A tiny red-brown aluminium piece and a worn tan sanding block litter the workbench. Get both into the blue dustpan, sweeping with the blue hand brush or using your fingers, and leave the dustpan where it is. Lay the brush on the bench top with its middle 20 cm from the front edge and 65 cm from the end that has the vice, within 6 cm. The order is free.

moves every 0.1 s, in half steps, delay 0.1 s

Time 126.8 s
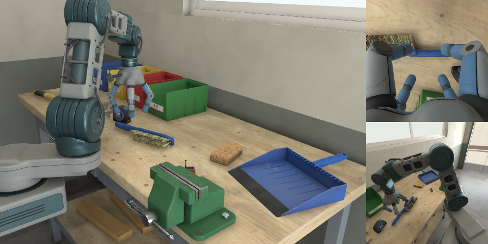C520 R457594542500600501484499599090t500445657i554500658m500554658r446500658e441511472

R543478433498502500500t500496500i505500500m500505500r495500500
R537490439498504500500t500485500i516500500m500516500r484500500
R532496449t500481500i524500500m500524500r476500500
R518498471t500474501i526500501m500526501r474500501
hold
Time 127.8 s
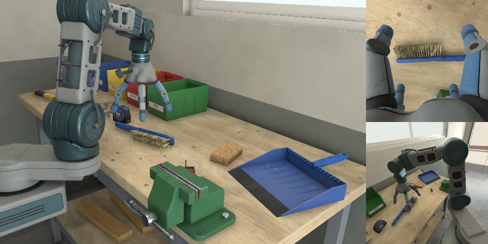C520 R467590526500600500486500599161t500406658i594500658m500594658r406500657e441509461

Ri521500488r482500490
Rr481500489
Ri515500490r480500487
Ri512500491r484500488
Ri509500493
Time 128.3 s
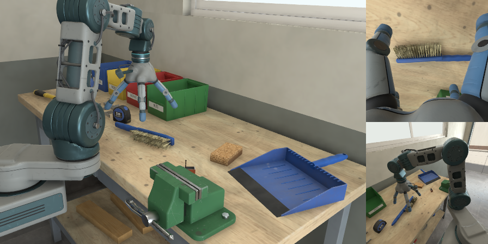C520 R467590526500600500486500599161t500406657i616500644m500594658r381500643e441509461

hold
Ri505500496
R506500494502500500500t500503501i503500498m500496501
R513500483t500509503i498500502m500486504r502500501
R523500464502502498500t500511500i500500499m500490500r500500499
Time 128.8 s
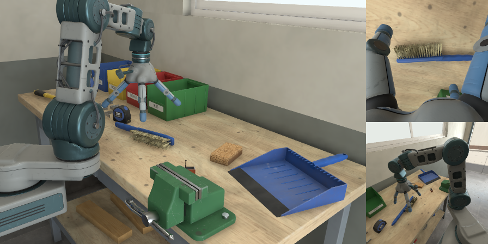C520 R468590525500600500486500599161t500409659i623500639m500590659r376500639e441509459

R536498447504504498500t500509499i501500499m500491499r499500499
R543498437504504498500t500507498i502500498m500495498
R549498430504504498500t500509499m500492499
R549502428504504498500t500511499m500490499
R551502428506504498500t500511500m500490500
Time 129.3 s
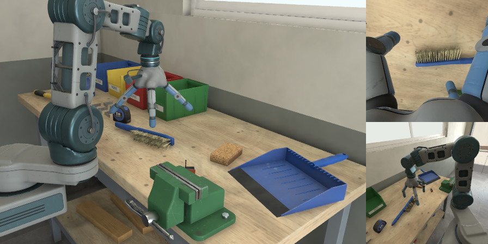C520 R479590509502600504489496599131t500426658i624500638m500575658r375500637e440507447

R551502428506504498500t500512500m500490500
R551504428504504498500t500513500m500489500
R549506428504504496500t500512500m500489500e501500458
R551508428504504496500t500512500m500489500
R549510428506504498500t500512500m500489500
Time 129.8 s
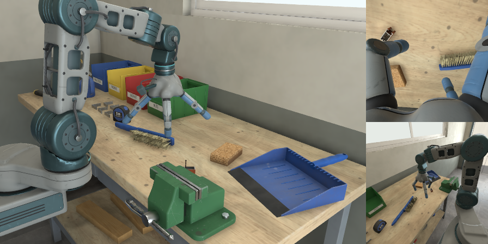C520 R491591492505600508492492599100t500442657i624500638m500562658r375500638e439507438

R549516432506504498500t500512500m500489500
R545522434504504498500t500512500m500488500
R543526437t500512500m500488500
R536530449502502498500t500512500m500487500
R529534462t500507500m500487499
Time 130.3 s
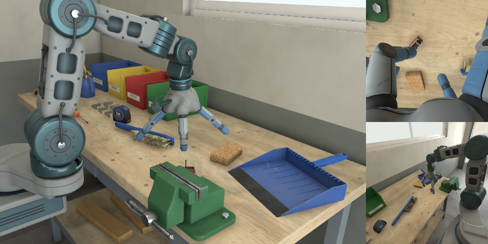C520 R504597473506599512495488599061t500463658i624500638m500543658r375500638e442508430

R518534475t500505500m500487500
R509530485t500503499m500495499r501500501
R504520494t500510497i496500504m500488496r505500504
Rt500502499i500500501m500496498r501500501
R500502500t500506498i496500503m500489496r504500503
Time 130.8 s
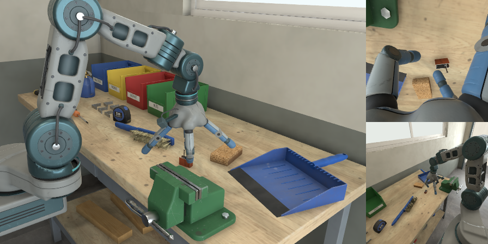C520 R507604469507599512495488599037t500473656i622500640m500528655r378500640e445509430

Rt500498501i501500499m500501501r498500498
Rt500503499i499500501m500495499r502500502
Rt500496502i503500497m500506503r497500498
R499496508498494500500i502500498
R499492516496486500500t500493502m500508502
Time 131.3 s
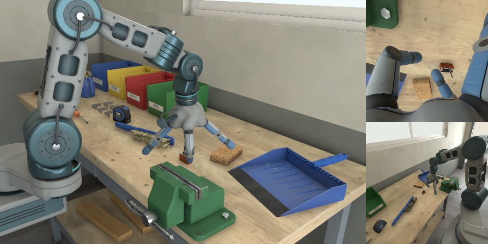C520 R506604470507599512494489599039t500471657i623500639m500528657r377500639e445509430

R498490528494478498500t500495501m500506501
R497490534492472499500t500494500m500506500
R497490538490470499500m500505500
R497492540490470501500t500495500m500505500
R499494542490470501500t500496500m500505500
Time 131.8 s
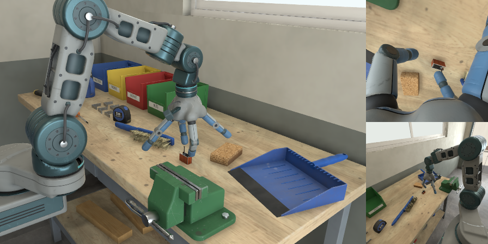C520 R506601478505600506470496595055t500463657i624500638m500537657r376500638e447509437

R497498542490470499500t500495500m500505500
R495502542490470499500t500497500
R495504540490470499500
R497510536492470499500
R496514530492474499500
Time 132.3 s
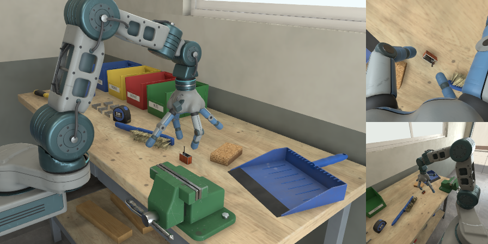C520 R505602489505600499445504583064t500459658i624500638m500542657r376500638e451511446

R498516520494480498500
R499514512496486498500
R500508506498492500500
hold
hold
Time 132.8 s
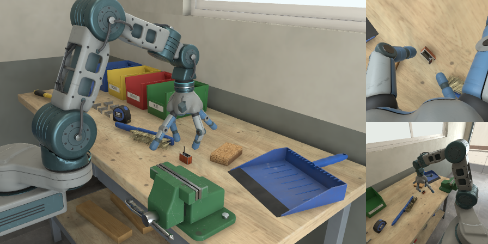C520 R505605492505600496435507576064t500459658i624500638m500542657r376500638e452512450

hold
R500502498
R500508500
R498512500
R498512500
R500510500
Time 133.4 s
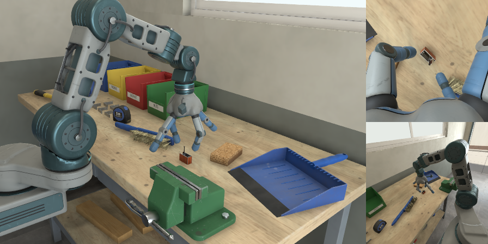C520 R505606492505600496435507576064t500459658i624500638m500542657r376500638e452512450

R500510500
R500512500
R498512498
R500512498
R500512500
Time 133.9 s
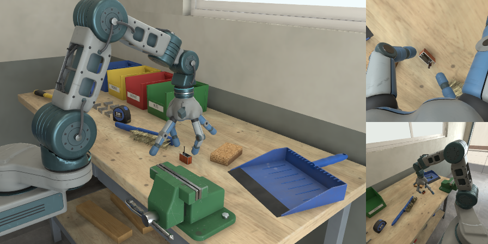C520 R505610492505600496435507576064t500459658i624500638m500542657r376500638e453513451

R500512500
R500512500
R500512500
R500512500
R500512500
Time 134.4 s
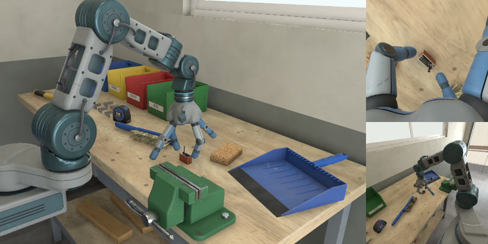C520 R505612492505600496436507576064t500459658i624500638m500542657r376500638e454513452

R500512500
R500510500
R500510500
R500510500
R500510500
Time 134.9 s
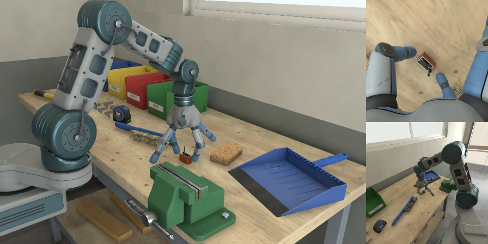C520 R505616492505600496435507576064t500459658i624500638m500542657r376500638e455514453

R500510500
R500508500
hold
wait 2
Rt500505500m500495500
hold
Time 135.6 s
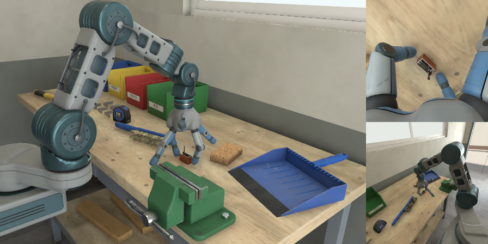C520 R505617492505600496435507576064t500459658i624500638m500542657r376500638e456514453

Rt500505500m500495500
Rt500505500m500495500
Rt500505500m500495500
Rt500505500m500495500
Rt500505500m500495500
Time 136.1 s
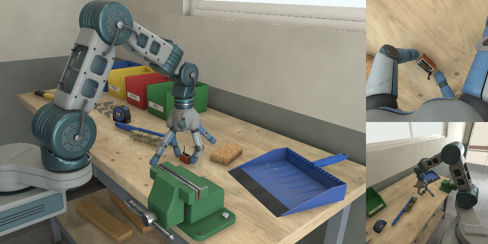C520 R505617492505600496435507576049t500467658i624500638m500535657r376500638e456514453

Rt500505500m500495500
Rt500505500m500495500
Rt500505500m500495500
Rt500505500m500495500
Rt500502499m500498499
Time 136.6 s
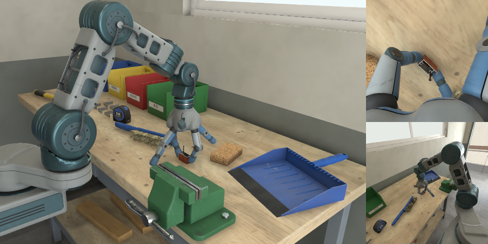C520 R505617492505600496435507576035t500474658i624500638m500528658r376500638e456514453

Rt500504498i497500502m500493497r501500501
Rt500507496i494500505m500488494r505500504
Rt500508496i493500506m500486494r507500506
Rt500508496i493500505r507500506
Ri493500505r507500505
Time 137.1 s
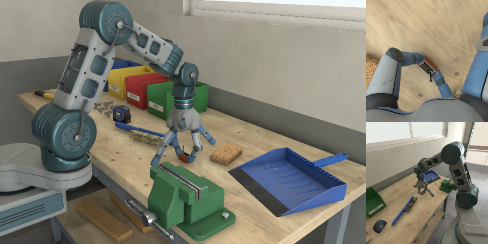C520 R505617492505600496435507576029t500477656i618500643m500525656r381500643e456514453

Ri493500505r507500505
Ri493500505r507500505
R500498500i493500504r507500505
R500490500t500506498i493500504r507500505
R500480500i494500504r507500504
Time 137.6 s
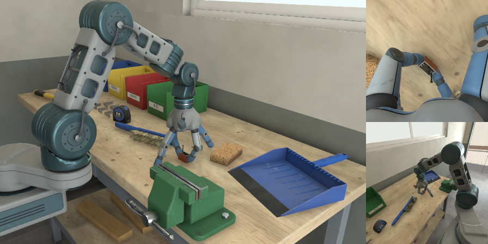C520 R505617492505600496435507576027t500477656i608500650m500524656r391500650e455514453

R504468500r504500502
R508460497i496500503
R515450493i494500503r503500501
R525444486i494500503r504500502
R541446479500494498500
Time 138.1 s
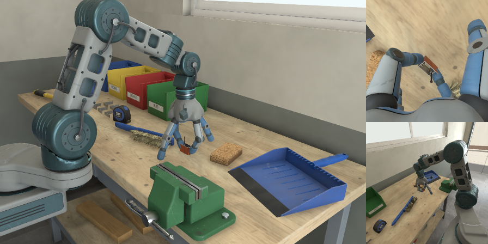C520 R506608491505600496435507576027t500477656i602500654m500524656r397500653e454513451

R554454470498486498500r504500502
R562462465498480498500
R565472461498478498500e525514488
R567480459500478498500
R569484457500478498500
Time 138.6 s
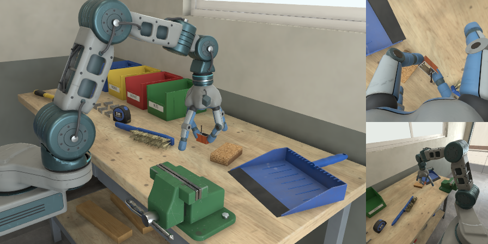C520 R522596482507600496425508565027t500477656i598500656m500524656r402500656e459515447

R569488457500478496500
R569492455498478496500
R568494451498478496500
R569498453500478496500
R569500453500478496500
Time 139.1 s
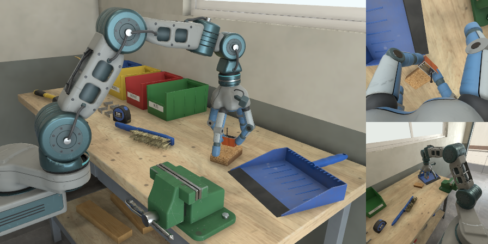C520 R540594470510599497413510549027t500477656i598500656m500524656r402500656e468519445

R568502451500478496500
R568504451500478496500
R568508451500478496500
R566510451500478496500
R563514455500480496500
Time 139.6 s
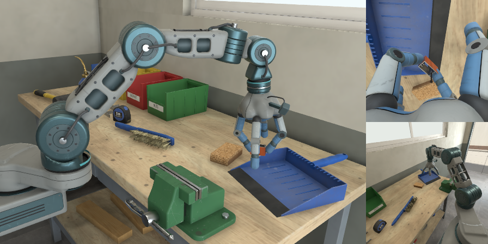C520 R558595457512599499405512530027t500478656i598500656m500524656r402500656e481528442

R559518457498484496500
R553522460498490498500
R544528467500494498500
R534532473
R523534480
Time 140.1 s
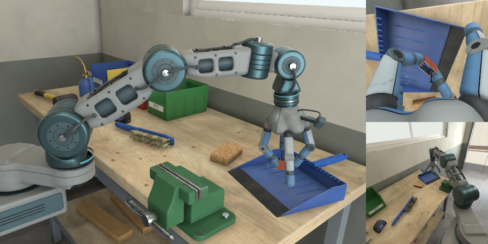C520 R571601446513599500403513519027t500478656i598500656m500524656r402500656e492540440

R513534489
R508528493
R504522496
R500512500
hold
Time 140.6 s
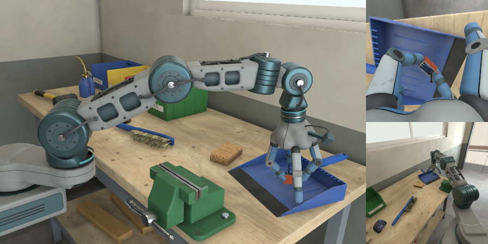C520 R574608444514599500403514519027t500478656i598500656m500524656r402500656e493543439

hold
hold
hold
R502504498
R502508496500502500500
R504510496500502502500
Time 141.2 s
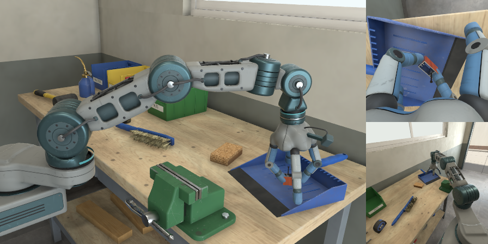C520 R574608444514599500403514519027t500478656i598500656m500524656r402500656e493543439

R502510496
R502510498
R502510496
R502512496500502502500
R502512498
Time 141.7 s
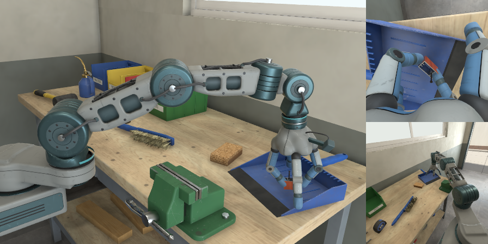C520 R575611443513599500403513520027t500478656i598500656m500524656r402500656e495546439

R502512500
R502510498
R500512498500500502500
R500512500
R500512502
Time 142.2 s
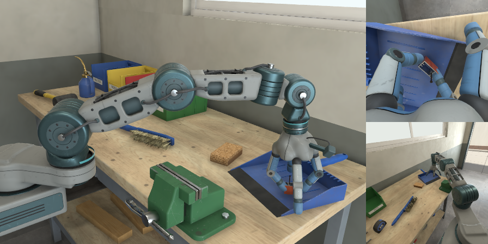C520 R575615442511599500403511521027t500478656i598500656m500524656r402500656e496548439

R500508500
R500506500
R500504500
hold
hold
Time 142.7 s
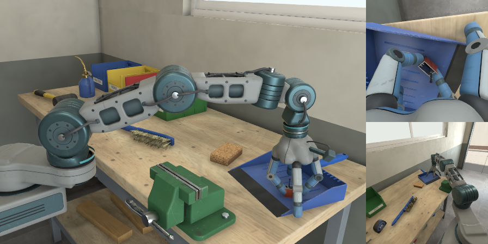C520 R575617442511599500403511521027t500477656i598500656m500523656r402500656e496549439

Rt500505498m500493497
Rt500502499m500498499
Rt500499500m500501500
Rt500497500m500503500
Rt500495500m500506500
Rt500487500i513500493m500514501r487500493
Rt500489501i515500491m500517502r483500490
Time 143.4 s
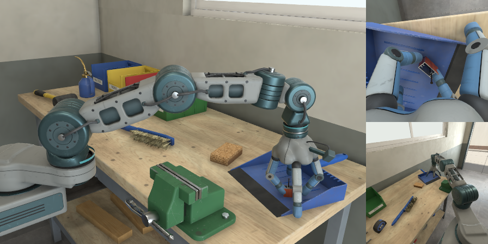C520 R575617442511599500403511521037t500471656i600500655m500527655r400500655e496549439

Rt500492501i515500491m500518503r483500490
Ri514500490m500515503r487500491
Ri511500492m500513502r490500492
Ri510500492r493500494
Rr495500495
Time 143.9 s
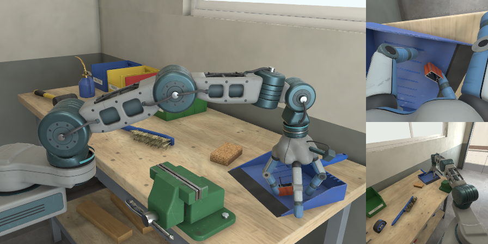C520 R575616442511599500403511521060t500463657i621500641m500542657r379500641e496549439

Rm500505502
Rm500503502r498500498
Rm500502502
Rm500501502
R502502500
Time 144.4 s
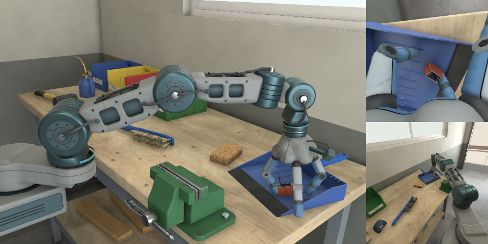C520 R575616442511599500403511521060t500463657i624500639m500542658r376500638e496549439

R502498502m500500501
R502494504
R504488506500502498500m500499500
R505486508500504496500m500498500e498500500
R505488512m500497499
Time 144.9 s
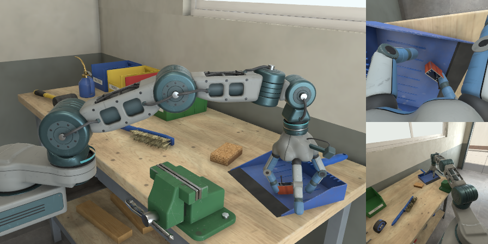C520 R576614443512599500403511521060t500463657i624500639m500542659r376500638e496549439

R505492512500502496500m500497499
R507494515502502496500m500497499
R505496514
R505498510500502498500
R503500510500502498500
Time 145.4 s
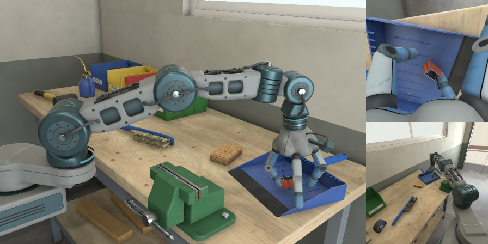C520 R577613446514599500404514523057t500463657i624500638m500539658r376500638e496549440

Rm500499499
hold
hold
hold
R498486500
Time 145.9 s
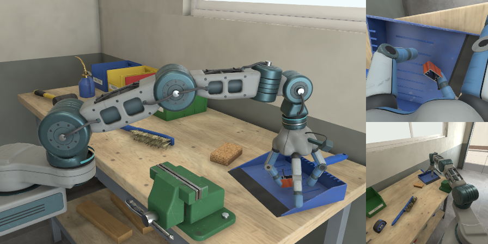C520 R577613447515599500404515524056t500463657i624500638m500538657r376500638e495549441

R496472500500502500500
R494468502502510500500m500500501
R492472503502516502500
R494476500502522502500
R494478500504528500500
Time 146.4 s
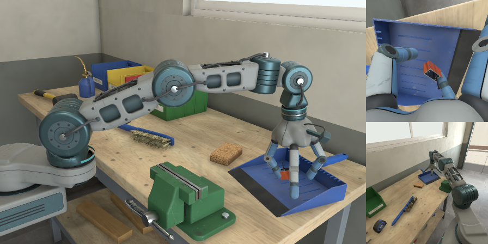C520 R576606448515599500407514534056t500463657i624500638m500538658r376500638e495546442

R492480501504532500500
R492482497506532502500
R492486501506532502500
R492490497504534502500m500501499
R492490499504534502500
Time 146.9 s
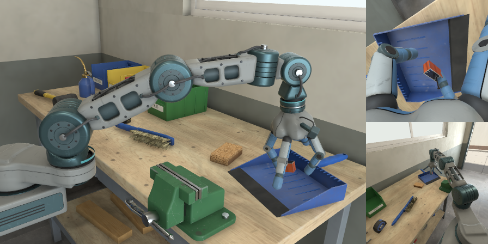C520 R574602447514599500421511561056t500463657i624500638m500538658r376500638e493543441

R492490499504534502500
R492492497504534502500
R492494497504534502500
R492496497506532502500
R492496495506532502500
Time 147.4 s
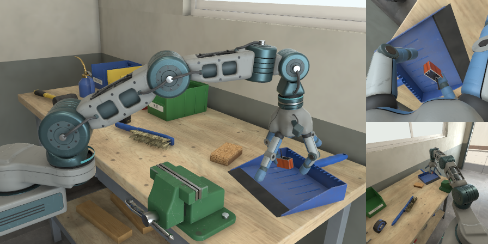C520 R572600447513599500444507582057t500463657i624500638m500539657r376500638e492540441

R491496491504534502500m500500501
R491498493504534502500t500496500m500503501
R494500494504534502500m500504501e499504492
R493500490504534504500t500493500m500507500
R493500490504534504500t500492500m500511500
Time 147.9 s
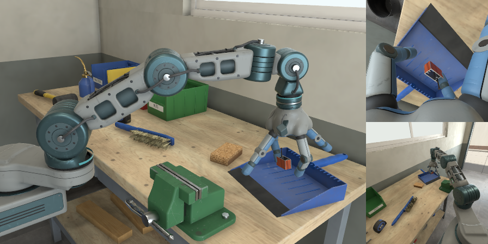C520 R570599444512599500472503596065t500459657i624500638m500542658r376500638e491540439

R493502492504532504500t500495500
R491502491504532502500t500490500m500516499
R493502486502534502500t500494500m500511499
R493502488502534504500t500487500m500519498
R495504488502534504500t500493500m500512498
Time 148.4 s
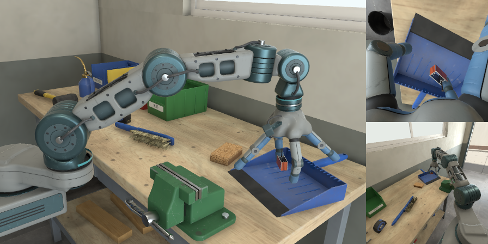C520 R568600442509600500503500600096t500446657i624500638m500561657r376500638e490539437

R495506486504534504500t500486500m500519498
R493504486504534504500t500492500m500512499
R495504486502534504500t500486500m500518498
R495506488502532504500t500493500m500510499
R495508488502532504500t500486500m500516498
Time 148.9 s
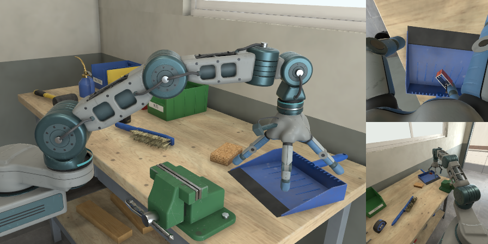C520 R567601439506600500534498594136t500429658i624500638m500584655r376500638e491540435

R495508484502534504500t500492500m500509500
R495508486500534504500t500486500m500515499
R497510488500534504500t500493500m500507500
R497510490500532504500t500490500m500510498
R497510488500532504500t500492500m500505500
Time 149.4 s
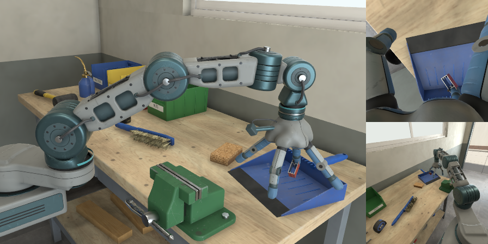C520 R566604435502600500561499579161t500413658i624500638m500600654r376500638e492541435

R495512488500528504500
R497514490500524502500m500499502
R497514490500516502500m500495503
R497514490500510502500m500496502
R497516492
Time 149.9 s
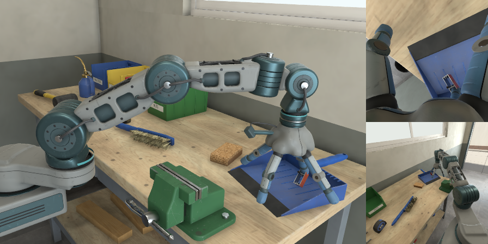C520 R565607432500600500575500566161t500407658i624500638m500600656r376500638e492542434

R500518494m500497501e499504486
R500512498m500494502
Rm500493502
Rm500494501
hold
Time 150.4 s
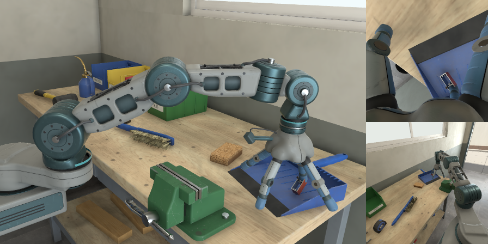C520 R564610432500600500575500566161t500407658i624500638m500593658r376500638e493543432

hold
hold
hold
R500500500m500501499
R502504502m500502499
R504506504
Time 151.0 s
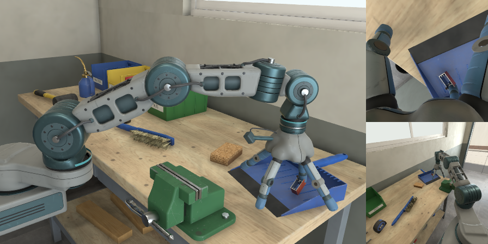C520 R565610432500600500575500566161t500407658i624500638m500592657r376500638e493543432

R504506504m500502500
R504506504m500502500
R504506504
R504506504m500501500
R502506504
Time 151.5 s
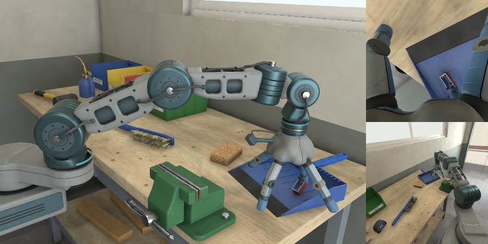C520 R566612433500600500575500566161t500407658i624500638m500594657r376500638e494545433

R502506504
R504506504
R504508504m500499501
R502508502
R502506502m500498501
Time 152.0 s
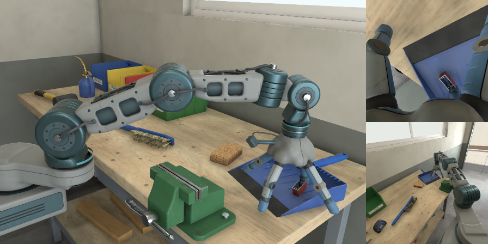C520 R567614433500600500575500566161t500407658i624500638m500595657r376500638e495547434

R504506504m500499500
R504506504
R502508504
R502506502
R502506504
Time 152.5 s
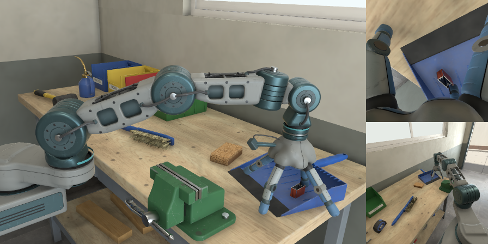C520 R567615434500600500575500566161t500407658i624500638m500593658r376500638e496548434

R504506504
R504506502
R502506502
R500504502
R500502502
